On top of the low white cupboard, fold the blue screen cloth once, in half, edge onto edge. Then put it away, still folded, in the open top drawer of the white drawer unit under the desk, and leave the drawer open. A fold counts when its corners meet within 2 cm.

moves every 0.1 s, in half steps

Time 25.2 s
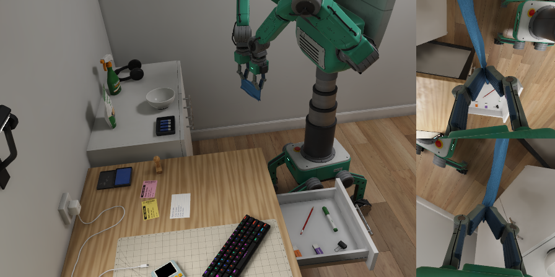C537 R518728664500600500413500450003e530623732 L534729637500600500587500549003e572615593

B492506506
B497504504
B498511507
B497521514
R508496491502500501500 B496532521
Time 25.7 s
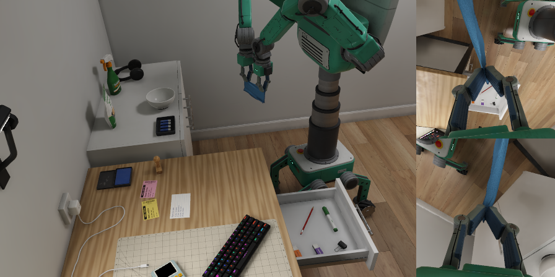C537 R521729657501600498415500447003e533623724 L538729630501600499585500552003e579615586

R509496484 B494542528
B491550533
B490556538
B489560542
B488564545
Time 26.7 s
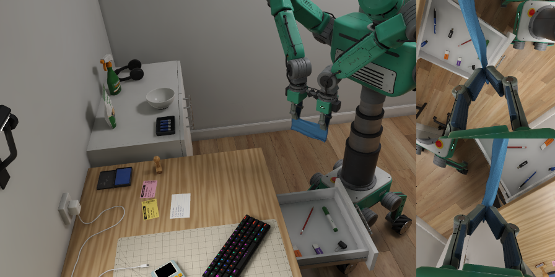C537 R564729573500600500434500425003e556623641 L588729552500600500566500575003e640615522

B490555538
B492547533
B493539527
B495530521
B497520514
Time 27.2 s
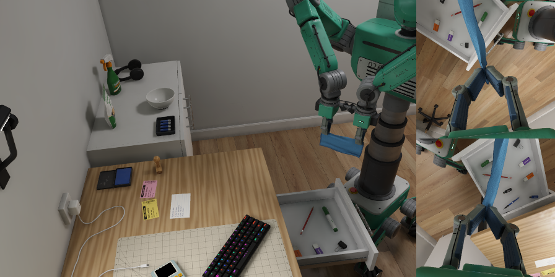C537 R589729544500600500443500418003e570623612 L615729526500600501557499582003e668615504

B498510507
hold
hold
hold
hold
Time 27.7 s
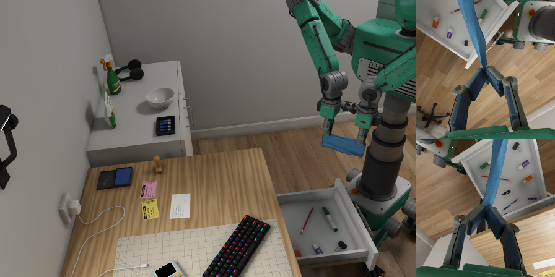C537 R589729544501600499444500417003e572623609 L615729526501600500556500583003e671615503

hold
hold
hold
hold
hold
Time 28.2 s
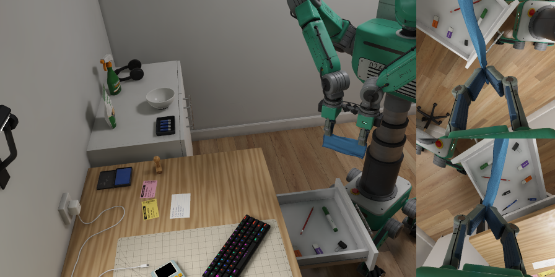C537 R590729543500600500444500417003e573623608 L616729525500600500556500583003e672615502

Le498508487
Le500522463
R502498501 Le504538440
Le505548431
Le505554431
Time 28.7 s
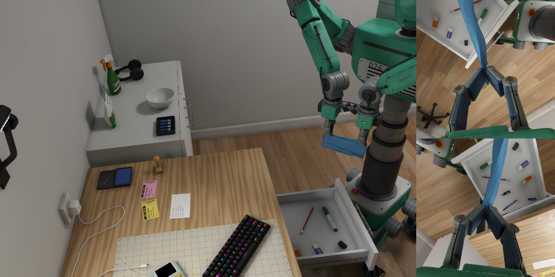C537 R590729543500600500444500417003e572623608 L616729525500600500556500583003e673621492

Le504560433
Le503566437
Re487512502 Le502550455
Re472522505
R501500503e465530505 L499500502
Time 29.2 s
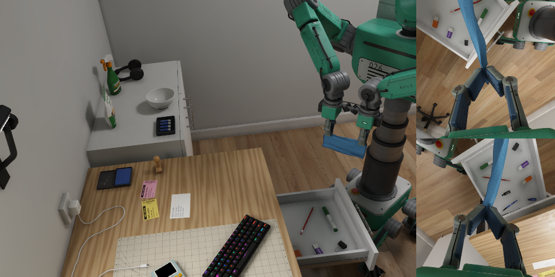C537 R590729543500600500444500417003e570625609 L616729525500600500556500583003e674633479

R485524503494508506500e479526497 L481524494493508505500
R468558500487520511500 L457558482485518510500
R459576500483526513500 L441576478483524513500e442538520
R457578499482526515500 L439578477482526515500e443542518
R459578500481526517500 L439578477483526518500e443546523
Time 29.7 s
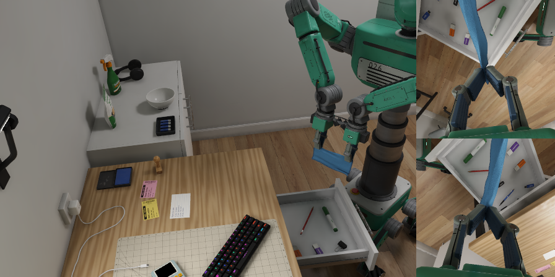C537 R580746542489599489430484430003e571628604 L603746520490599489570515570003e663640483

R461578501483526518500 L438578479484528521500e448548523
R459576500485526519500e569524420 L437578481484528521500e451554521
R459576500486526520500e532548435 L437578481485526522500e454558520
R459578500485526522500e483574458 L435578481485526522500e458564517
R459578500485526522500e463588468 L433578485487528523500e465580505
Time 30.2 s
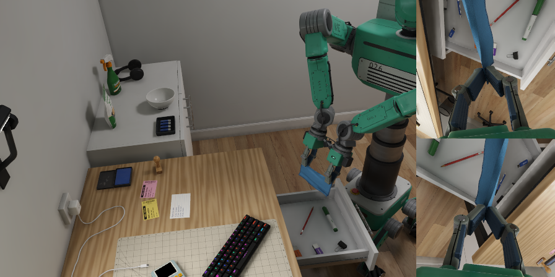C537 R571766542471594482421466449003e580638587 L588766515471594481579535551003e650654489

R457578499485526522500 L432578486487528523500e473588499
R460578498487526523500 L434578486489526524500e478596499
R460578498489526524500e481604473 L434578486492526523500e481596501
R460576498491528525500e471612486 L433578487492528523500e487602502
R461580501492528523500 L432578491491528525500
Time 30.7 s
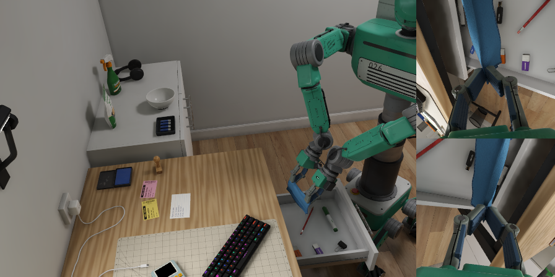C537 R558790541447583484421444476003e573664581 L567790511447583484580555525003e644678490

R461580501493526524500e497616485 L433580492492526526500
R463580500495526525500 L437580494494526527500
R467582502495526525500e509626496 L438580495497528526500
R477568501495522520500e512612502 L453568498497524521500e531632518
R486554501497516517500e512594507 L468554503497518517500e551638511
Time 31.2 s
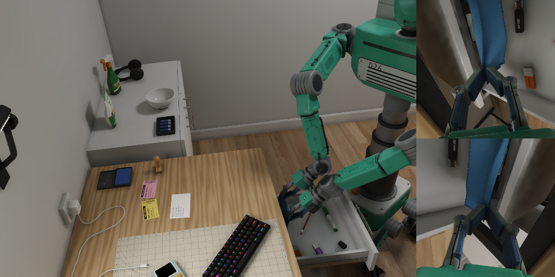C537 R549811541429570495430429495003e574694578 L551810510430571495571571505003e647710494

R491544500499514513500e511586513 L476546498498514515500e561638519
R493546501499514513500e518584513 L480546491498514515500e550622542
R500546500500516516500e541588505 L487548490499516518500e536600562
R514548499501520519500e564598502 L497550494500520521500
R540540498500516516500e563588506 L525544493500516516500
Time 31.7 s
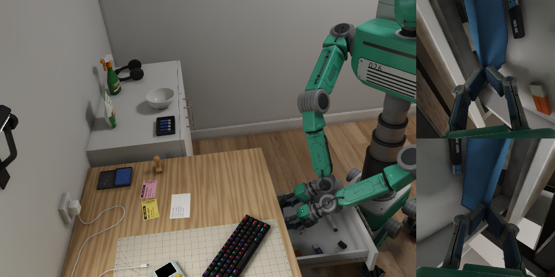C537 R550824540420560507441420504003e583717580 L547824509420560507560580495003e658738505

R566528496e545566510 L559530497
R582518494499502497500e526542510 L581518491500502500500
R585516493498500487500e520526505 L586514491500500491500e577524442
R582518494497500477500e512508500 L582518494497500480500e548494444
R577520493496500470500e498496499 L578520496497502468500e518468444
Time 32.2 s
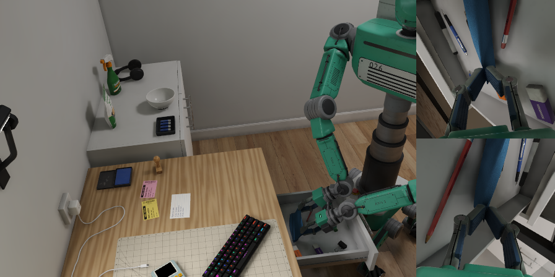C537 R571830538426567507433426507003e590726581 L568830506426567506566574493003e676746493

R565518495497500468500 L566518496498502467500e495458451
R545514498497500473500 L548514500498502471500e481458469
R531510499497500477500 L535510499498500476500e474464481
R528508500498500478500 L531510499498500478500e476468486
R531512499498500476500 L533514498499500474500
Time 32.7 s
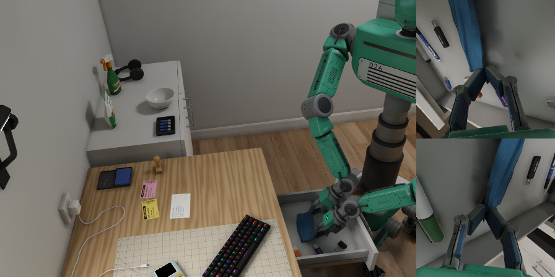C537 R582834537444582506418443508003e587724582 L579834506443582506582557492003e675738485

R535518499497500468518 L535518499495500468518
R530516501497500473500 L529514498495500472500
R513506501496500486500
L504496500500500496500
R499496502500500500505 L502496504501500498504
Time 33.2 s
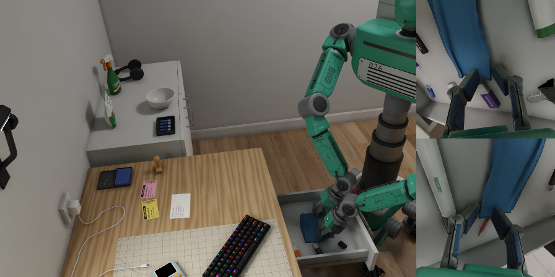C537 R587837536456590504411456509025e584725583 L584837505456590504589544491025e669732484

R506480501 L508480502
R518456501500500500516 L517456503500500500516
R520430502e472450493 L518428496
R509410508499500497523e455436498 L510408494499500497523e518450453
R495400513500500496500e444424505 L496400491
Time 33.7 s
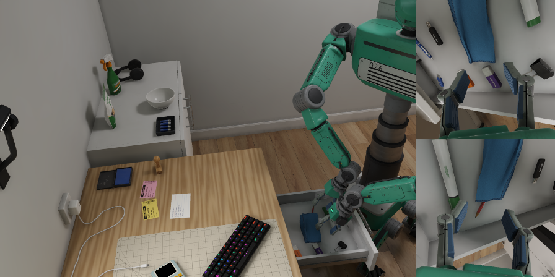C537 R590821537457590504410457509062e578714582 L587821504457590504590543491062e673725475

R483398518500500496517e443420511 L482398492500500496517
R474404522500500496500e441420522 L472402489499500493500
R465410526501502494500e446426527 L462410485499502493500
R469436522e461450524 L468436491
R485470510 L486470497
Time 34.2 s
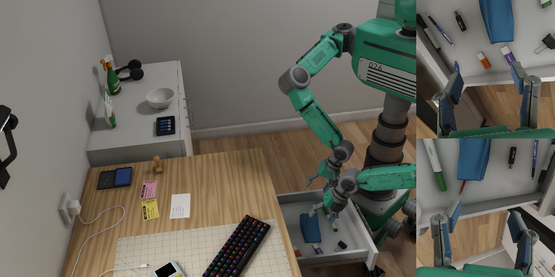C537 R584800542461592504408461509071e564694587 L579800500461592504591539491072e670710470

L497492501
L500496500
hold
hold
hold
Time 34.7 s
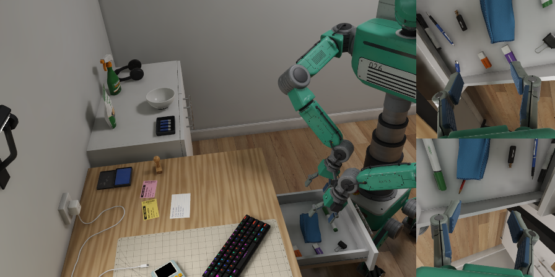C537 R584800542461592504408461509071e563694588 L579800500461592504591539491072e670709470

L502496501
R499498502
hold
hold
hold
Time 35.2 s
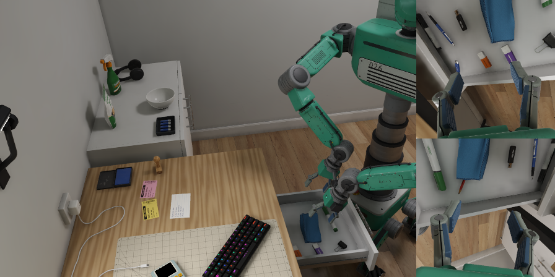C537 R583800542461592504408461509071e563694588 L579800500461592504591539491072e670709470

done
